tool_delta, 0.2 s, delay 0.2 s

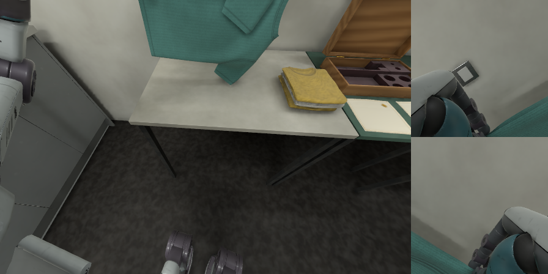R 235 38 582, 4 94 34, 8 -34 94, 0, tips 21 49 153, 32 64 155, 7 55 151. L -195 35 623, 3 94 34, -8 34 -94, 0, tips 20 -46 153, 30 -63 155, 6 -61 153. Base. Head 17 57. Camera 412, 0 84 55, 100 0 0

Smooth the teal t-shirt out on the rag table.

R500521544499500500501t504532485i496477489m500496498 L500479545501500500500t504468487i498524489m501508496 B500500500
